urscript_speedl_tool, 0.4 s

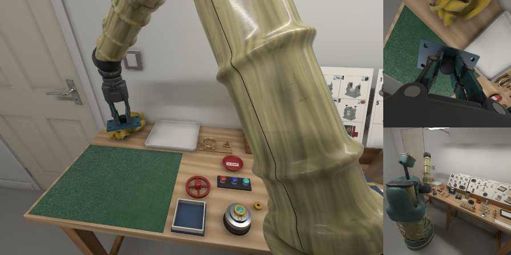R -277 388 611, 0 100 0, 95 0 31, 28. Base. Head -26 35. Camera 567, 0 58 81, 100 0 0

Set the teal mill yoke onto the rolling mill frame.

speedl(in_tool([-0.134, 0.054, -0.047, 0.01, 0.00, -0.59]), a=5)
rq_move(224)
set_base([0.000, 0.000, 0.000])
set_head([0.00, 0.00])
